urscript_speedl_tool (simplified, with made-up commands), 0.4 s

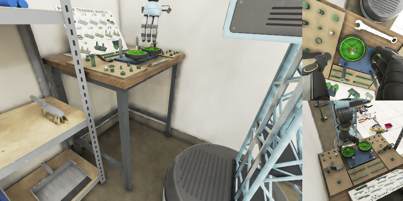R 9 86 949, 0 100 0, -24 0 -97, 128, tips 0 -79 177, 30 74 178, 0 73 178, -30 74 178. Base. Camera 1012, 2 49 87, 100 -3 0

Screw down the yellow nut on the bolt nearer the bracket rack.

speedl(in_tool([0.000, 0.001, 0.010, 0.00, 0.00, -0.17]), a=5)
rq_move(84)
set_thumb([0.000, 0.021, -0.001])
set_index([0.000, -0.034, 0.000])
set_middle([0.000, -0.034, 0.000])
set_ring([0.000, -0.034, 0.000])
set_base([0.000, 0.000, 0.000])
